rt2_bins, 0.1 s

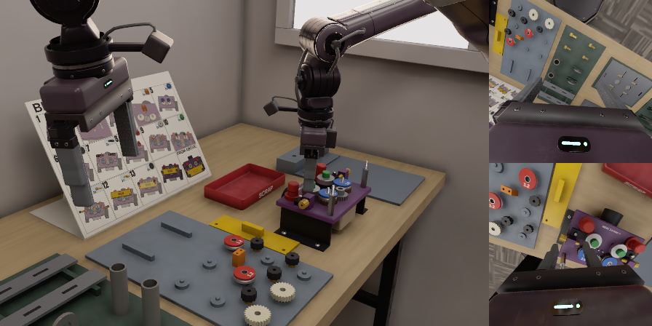R 496 -205 126, 0 0 -100, 44 -90 0, 47. L 523 286 304, -4 -14 -99, -36 92 -11, 110. Base. Camera 85 652 541, 51 -77 -38, -82 -57 3

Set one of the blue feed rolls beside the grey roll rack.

0 123 117 127 128 128 135 145 128 128 128 128 128 128 0 128 128 128
